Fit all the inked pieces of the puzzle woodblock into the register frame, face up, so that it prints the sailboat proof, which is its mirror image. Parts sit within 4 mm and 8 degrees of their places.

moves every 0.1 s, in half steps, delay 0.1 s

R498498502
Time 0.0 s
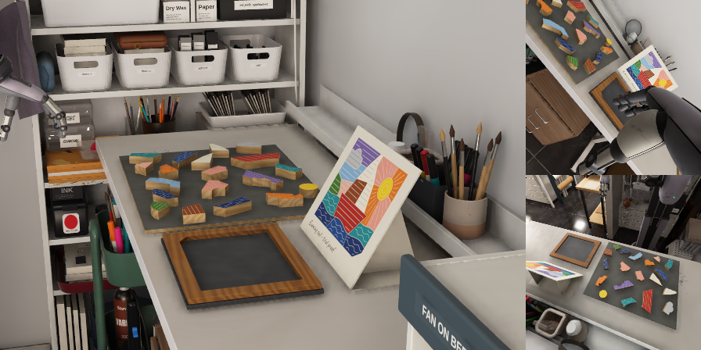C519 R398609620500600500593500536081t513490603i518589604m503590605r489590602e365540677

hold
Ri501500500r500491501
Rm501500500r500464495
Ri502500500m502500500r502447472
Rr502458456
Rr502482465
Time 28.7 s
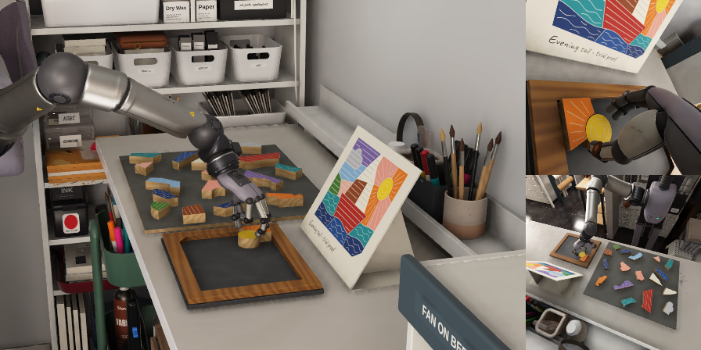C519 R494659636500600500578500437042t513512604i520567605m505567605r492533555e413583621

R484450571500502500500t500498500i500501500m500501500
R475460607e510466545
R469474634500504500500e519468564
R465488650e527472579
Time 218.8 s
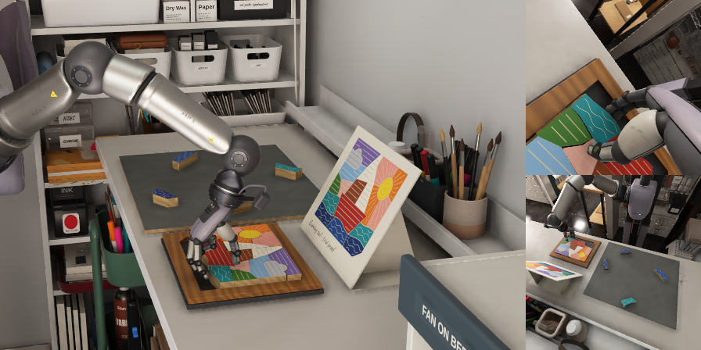C519 R483661594527596512409529472044t513511605i520568606m506567606r492534555e428577610

R498482500t500502500i500498500m500498500
R498468502e489490493
R497454507500498500500t500507499i500496499m500496499r500500499
R498452514498492500500t500501500i500499500m500499500r500500501
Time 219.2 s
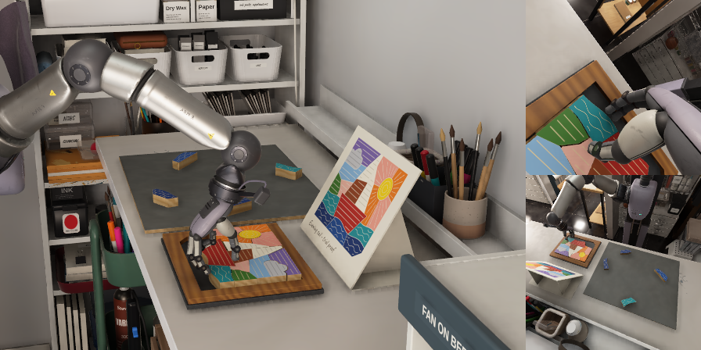C519 R483658594527596512409529472040t513513605i520566606m506566606r492534555e428576610

R499456536492478501500t500504499i500497499m500497499r500500499
R501464561488462500500t500501500i500498500m500498500r500500501
R501476593482442501500t500503500r500500499
R502486615478426501500t500499500i500501500m500501500r500500501e492470584
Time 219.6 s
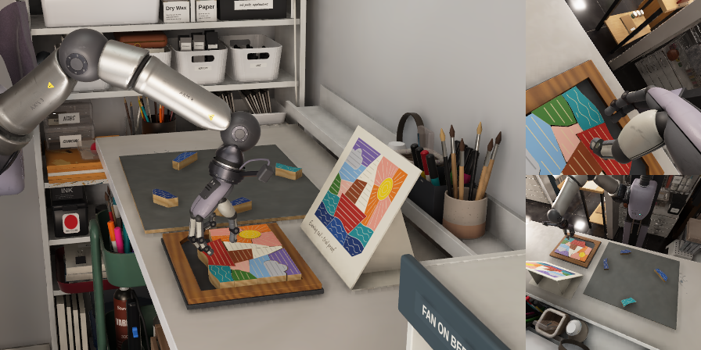C519 R483652600525596511413527459034t513517604i520563605m506563605r492534555e425572613

R503494631474416504500i500500501m499500500e493476592
R503498637475412506500i500499500m499500500
R503498637477410505500i500499500m500499500
R503498637479410505500
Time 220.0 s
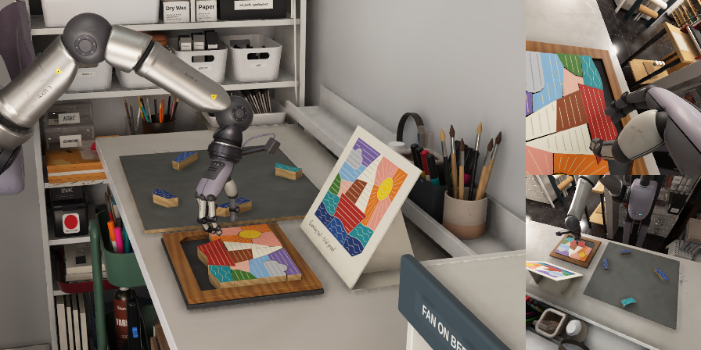C519 R484651621519598508441518421034t513516604i520562605m505563605r492534556e424567628

R504498639481410507500t500500501e483494581
R504500639483410507500e484498573
R504500639485410508500e483500565
R504500639487408508500e482502561
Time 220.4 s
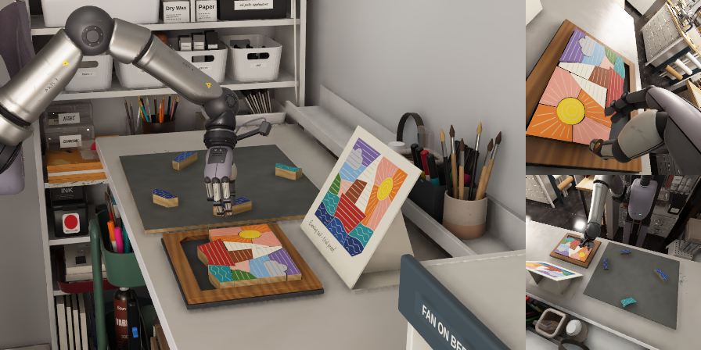C519 R484651643512599505487506401034t513515605i520562605m505562605r492534556e422566642

R502498639487408508500e484504555
R501498637489410510500
R502502627491416509500
R502506613493424509500
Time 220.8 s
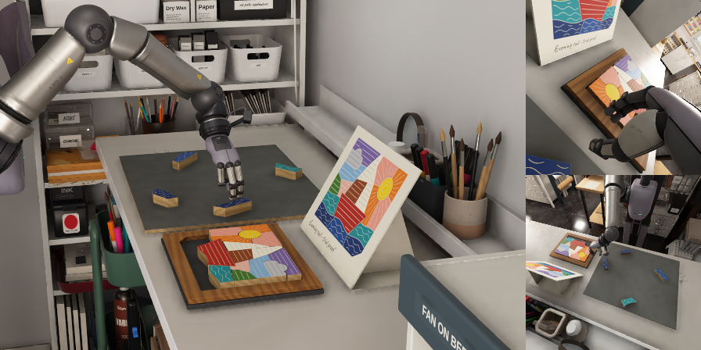C519 R485651665505600502537500407034t513516605i520562605m505562605r492534556e419567651

R502510587497442507500
R501510561499458504500
R499508535
R498504516
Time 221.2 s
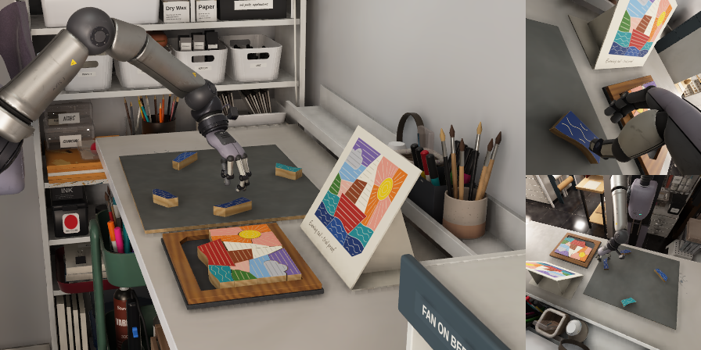C519 R485653679500600500565500424034t513516605i520562605m505562605r492534556e419569656

R499500506500496500500
hold
hold
hold
hold
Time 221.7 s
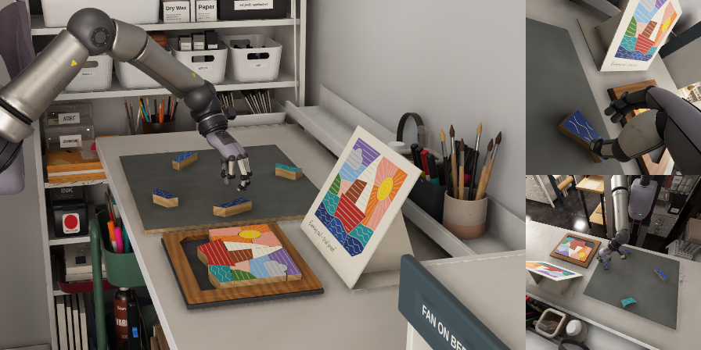C519 R486653680500600500567500426034t513516605i520562605m505562605r492534556e419569657

hold
R498500498
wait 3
R498516500
R498532500
R498542500e515520506
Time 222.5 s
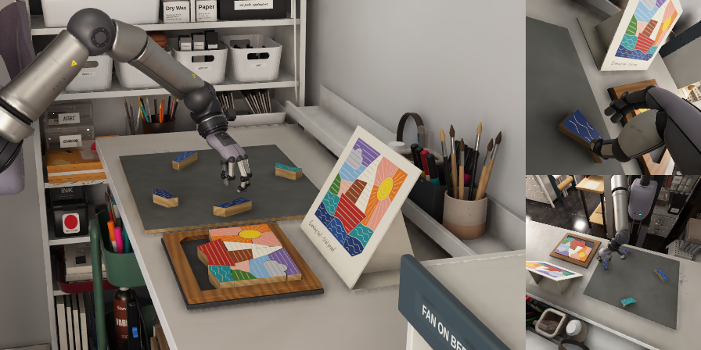C519 R485654680500600500567500426034t513516605i520562605m505562605r492534556e419569657

R498540500
R498536500
R498530500
R498522500
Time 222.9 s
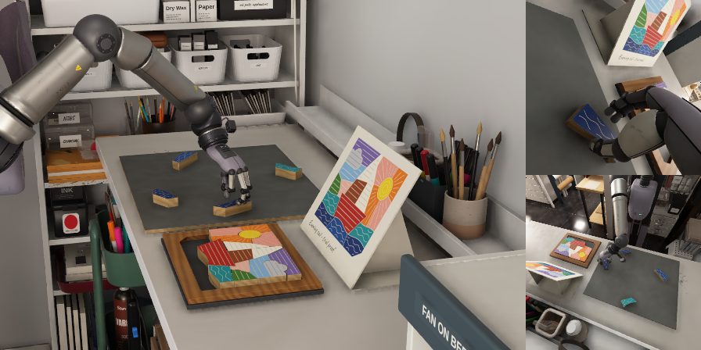C519 R486661679500600500567500426034t513516605i520562605m505562605r492534556e421572658

R498516500
hold
hold
hold
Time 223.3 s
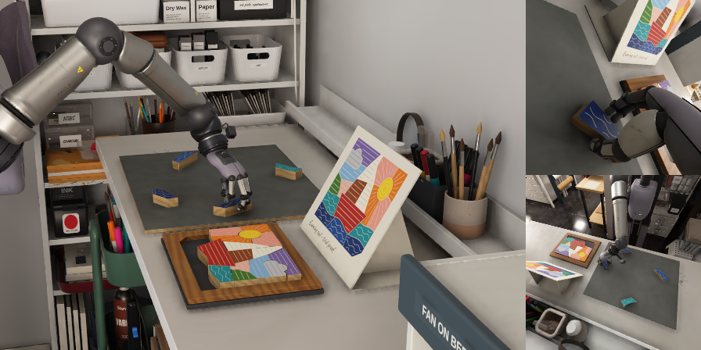C519 R485664679500600500567500426034t513516605i520562605m505562605r492534556e422574659

hold
Rt500506500i500495500m500495500
hold
Rt500506500i500495500m500495500
Rt500506500i500495500m500495500
Rt500505500i500495500m500495500
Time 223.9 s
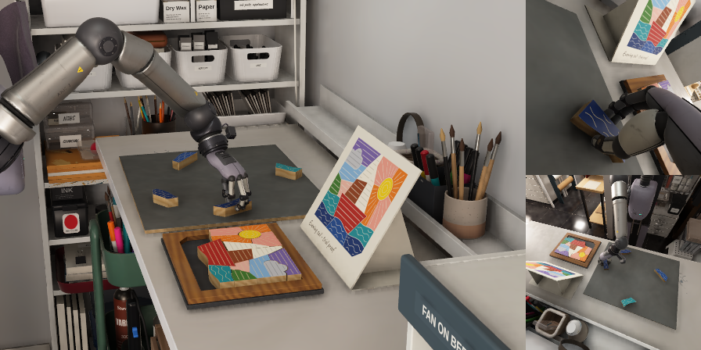C519 R485664679500600500567500426024t513521605i520558605m505557605r492534556e422574659

Rt500503499i500499500m500499500
Rt500507498i499497499m500498499r500500498
Rt501512496i499495498m500496498
R498492502t501512496r500500497
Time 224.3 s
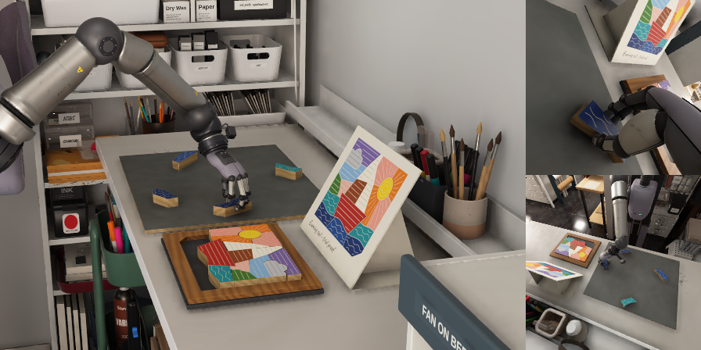C519 R485664679500600500567500426021t513522605i520556606m505556605r492534555e422574659

R498482500t501513497i499493499m500494498
R498468498500502500500t501512497i499493498r500500498
R497458492500506500500r500500498
R495452477500516500500r500500498
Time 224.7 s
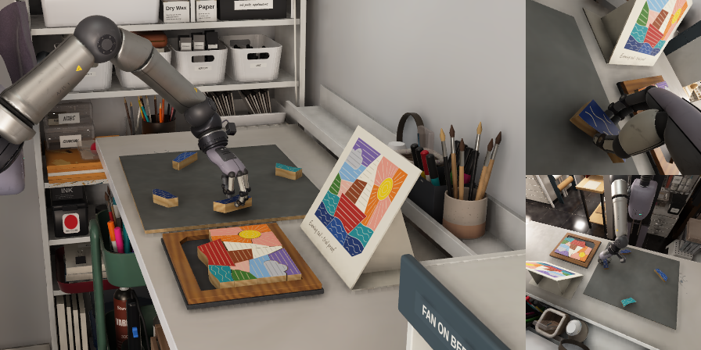C519 R485661679500600500567500425020t513523604i520556605m506556605r492534552e421573659

R493450452502530500500
R489456421502550498500r500500498
R486470391502568498500e500480460
R484484371502582498500e510488454
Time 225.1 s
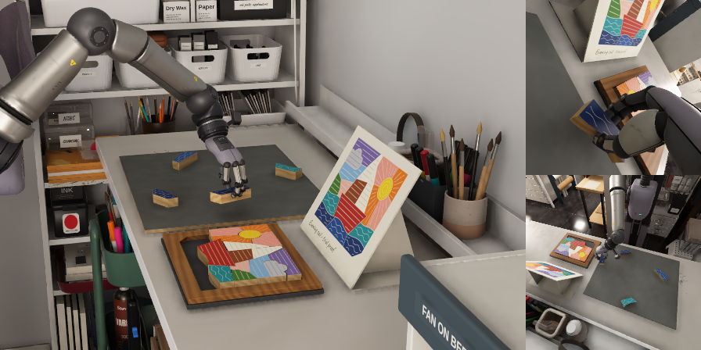C519 R484654671501600501552500414020t513523604i520556605m506556605r492534550e419569655

R482494361502588500500r500501498e517494447
R482498357502592500500e519498447
R482498357502592500500e520502443
R482498357504592499500e521504438
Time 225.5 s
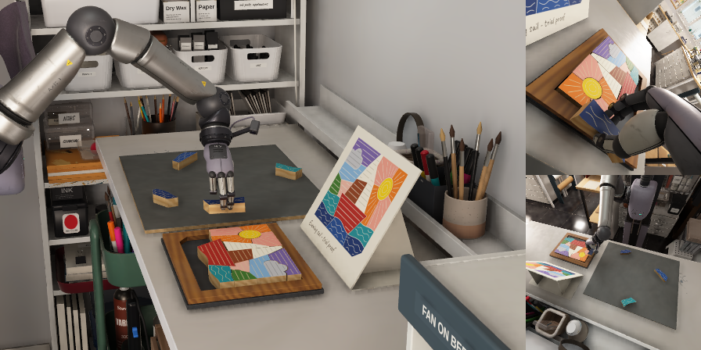C519 R482652648502600502505502400020t513523604i520556605m506556605r492535548e421567647

R480498357504592499500r500501499e523508432
R480500357504592499500e522512426
R480498357504592499500e521516422
R480500357504592501500e523524418
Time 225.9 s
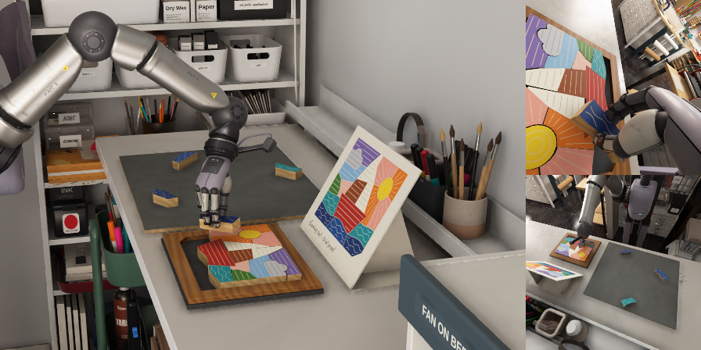C519 R479653625504600503455505411020t513523604i520556605m506556605r492536547e424568636

R481502355504592501500e522530416
R482506363504586501500e520536416
R482510373504580501500
R485512397504566501500
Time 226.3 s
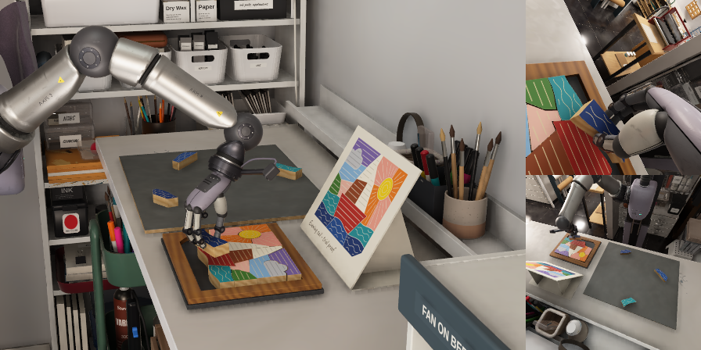C519 R477653602505600504417506444020t513523604i520556605m506556605r492536547e428572623

R487512425502548500500
R491510453500530500500
R495506477
hold
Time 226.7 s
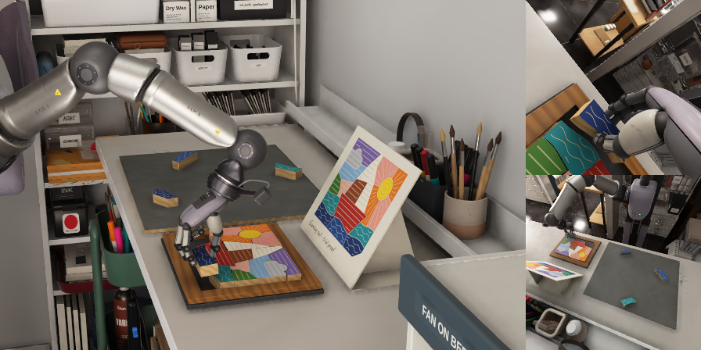C519 R475655590506600504405507469020t513523604i520556605m506556605r492536547e430577614

hold
hold
Rm499493497
hold
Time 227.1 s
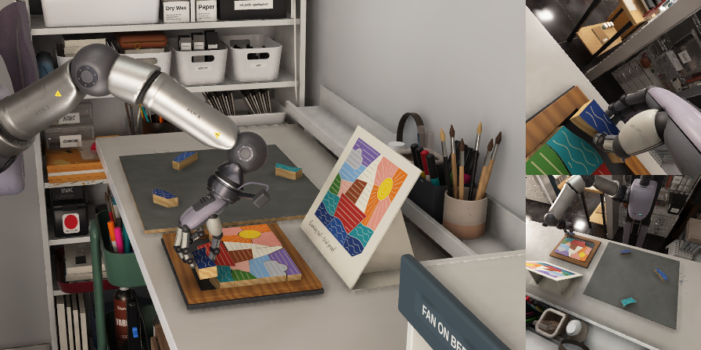C519 R475656589506600504405506470020t513523604i520556605m506556605r492536547e430578613

hold
hold
R499496504
hold
hold
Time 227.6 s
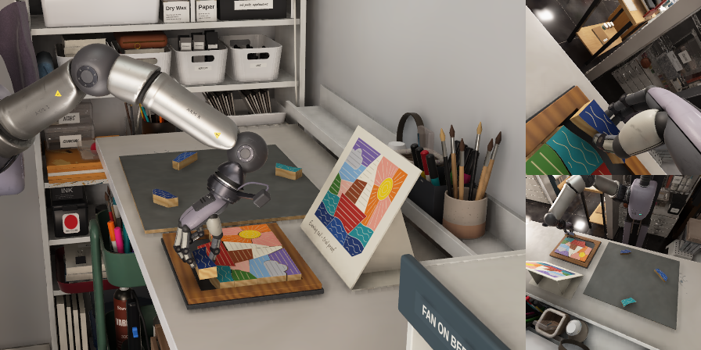C519 R475656589506600504405506470020t513523604i520556605m505555605r492536547e430578613

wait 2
R498504502500498500500
R499508504498496500500
R499512504
R499514504
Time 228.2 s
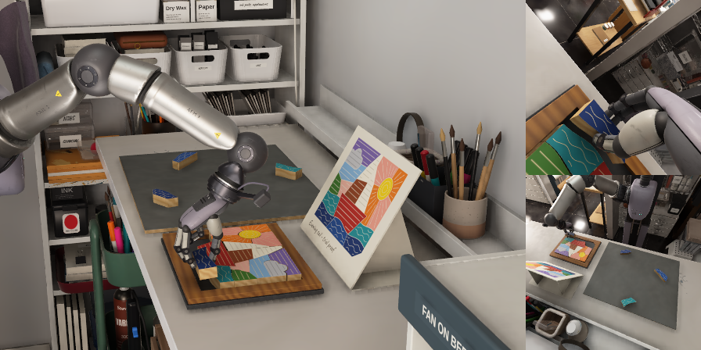C519 R475656589505600504405506469020t513523605i520556605m505555605r492536547e430578613

R498514502
R498514502
R500510502
R503504504
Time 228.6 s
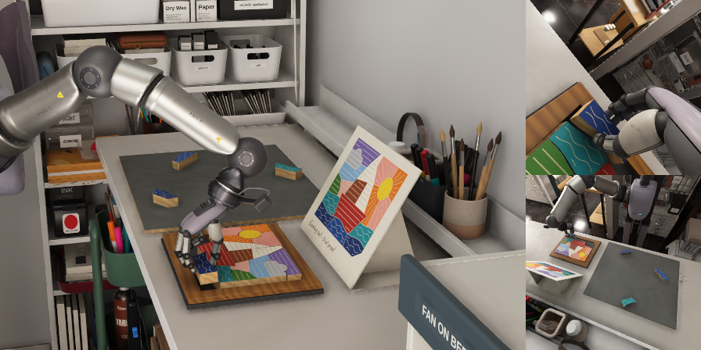C519 R475659590505600503405506468020t513523605i520556605m505555605r492536547e431579614

R503500504
R502500502
R500502502
R500504502
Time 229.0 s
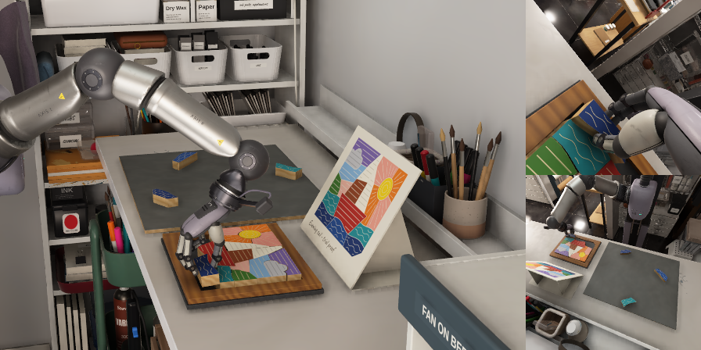C519 R476660590505600503405506468020t513523604i520556605m505555605r492536547e432580614

R498504502
R498504500
hold
hold
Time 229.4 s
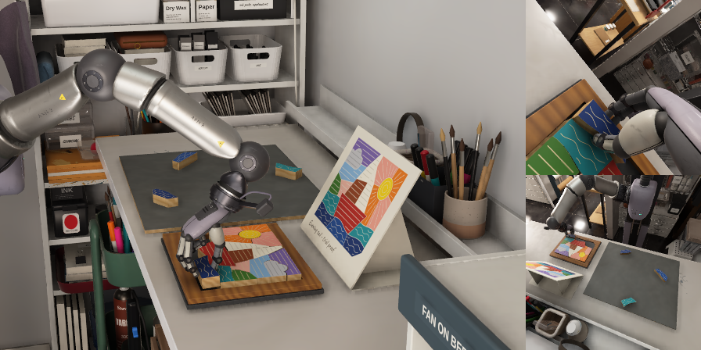C519 R476661590505600503405506468020t513523604i520556605m505555605r492536547e432581614

hold
hold
Rt500506499i500497500m500497499
Rt499500500i500499500m500499500
Rt500499500i500501500m500502500
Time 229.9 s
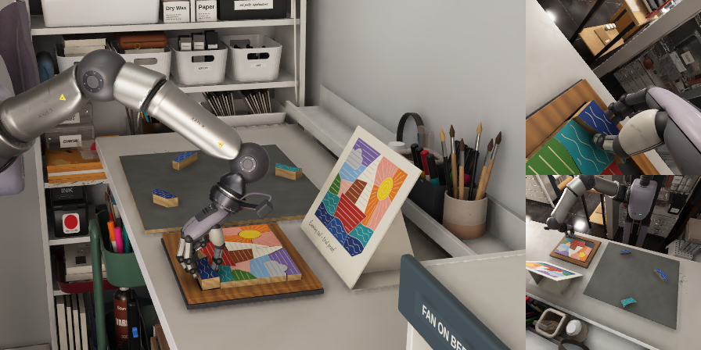C519 R476661590505600503405506468021t513522605i520556606m505555605r492536547e432581614

Rt500498500i500503500m500503500
Rt500497500i500504500m500504500
Rt500496500i500504500m500504500
Rr500499503
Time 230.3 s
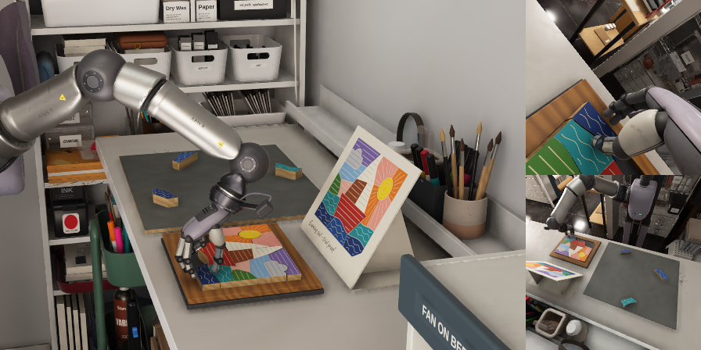C519 R476661590505600503405506468027t513519605i520560606m505559605r492536547e432581614

Rr500498505
Rm500501500r500498505
Rr500499505
Rr500500504
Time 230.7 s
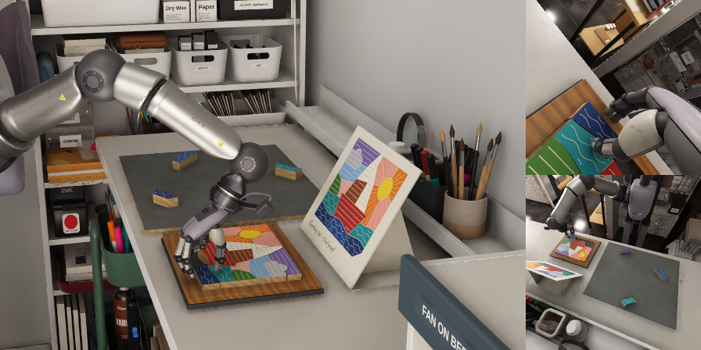C519 R476661590505600503405506468032t512517605i520562606m505561605r492534552e432581614

hold
hold
R498484502t500497500i500503500m500503500
R498468502
R499454508500496500500
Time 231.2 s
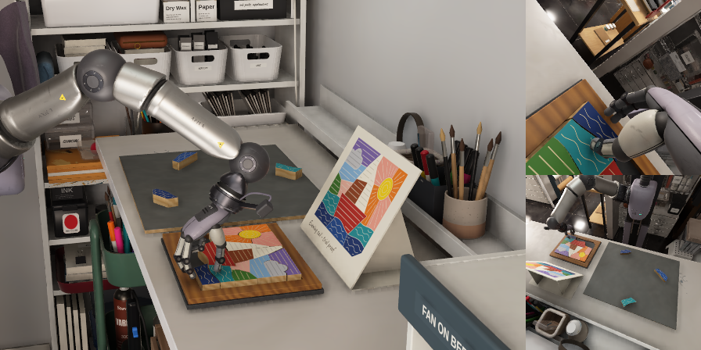C519 R476660590505600503405506468033t512516605i520562606m505562605r492534555e432581614

R499450518500490500500m500501500e485474506
R498456545498476500500e483466523
R501466577498458498500e480460541
R505478617496438499500e479458568
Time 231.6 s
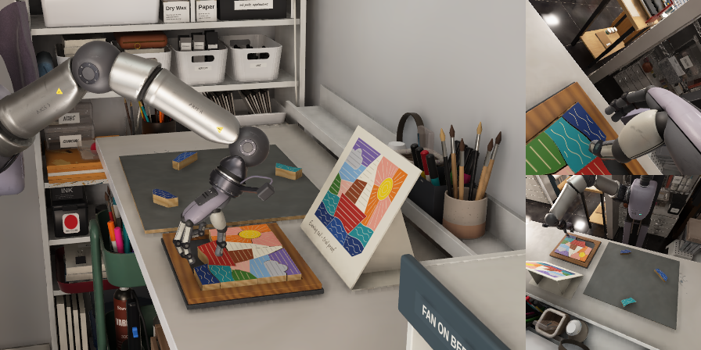C519 R476653592505600503407506463038t512514605i520565606m505565605r492534555e430576616

R505488647494422499500e478458586
R506494667494412501500e477464596
R505498673494406501500e476472598
R505498675496404501500e473480597
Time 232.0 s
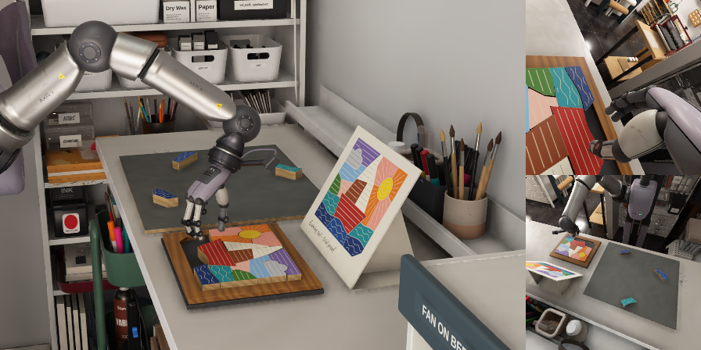C519 R477651613505600502428505430038t512514605i520565606m505565605r492534555e426570628

R503498675496404501500e471486593
R503498675496404501500e472492587
R503500677496404501500e473498583
R505500677496404501500e477504576
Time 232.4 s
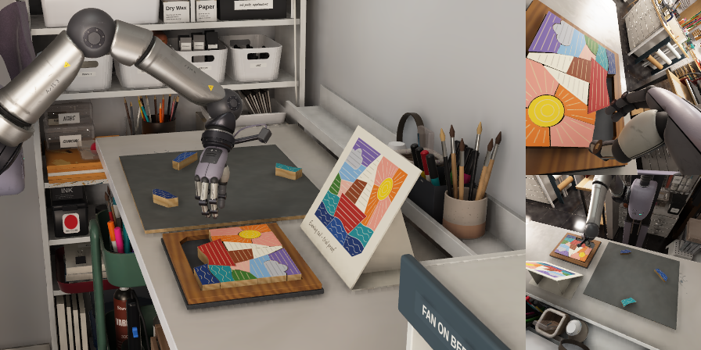C519 R479651641503600501475502403038t512514605i520565606m505565605r492534555e422567644

R505500677498404502500
R505500677498404502500
R505500673498406502500
R503498661498414500500e489520550
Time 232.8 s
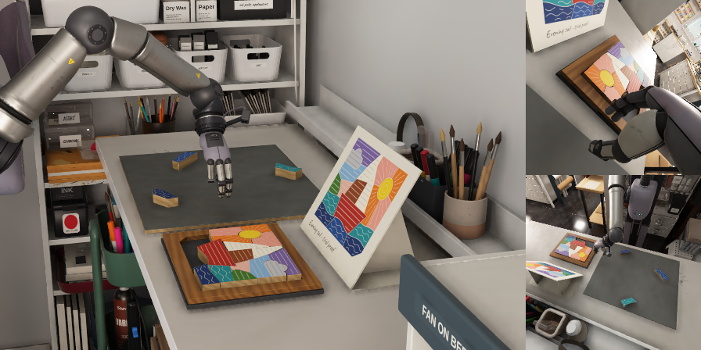C519 R480651670501600500528500404038t512514605i520565606m505565605r492534555e418568656

R502498643500422500500e501522532
R502500611500440500500e512522514
R503500576500458500500
R500500544502476500500
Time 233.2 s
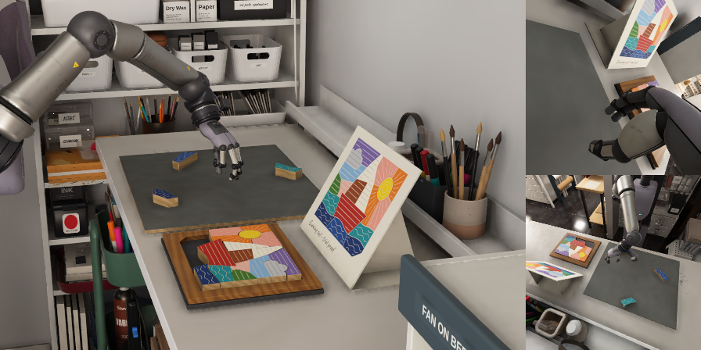C519 R481651694500600499567499426038t512514605i520565606m505565605r492534555e418572663

hold
hold
hold
R498498500500500500500
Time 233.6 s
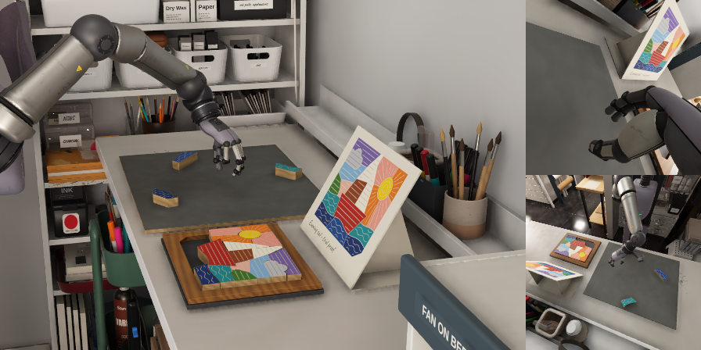C519 R481651699500600500575500433038t512514605i520565606m505565605r492534555e419573663

hold
B500502504
B499507516
B499515533
B498521548
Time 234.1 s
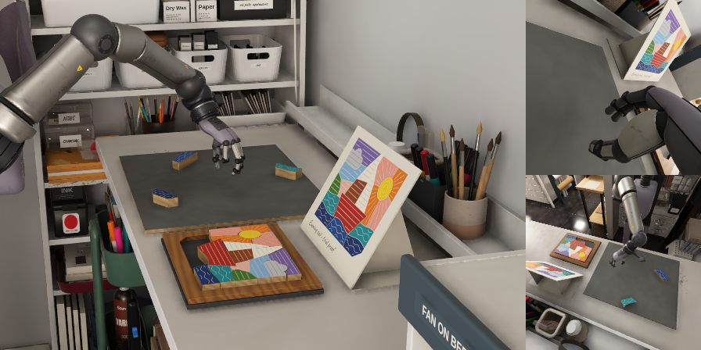C519 R480651702500600500576500435038t512514605i520565606m505565605r492534555e418573666

B497526559
B496528565
B497528565
B497526559
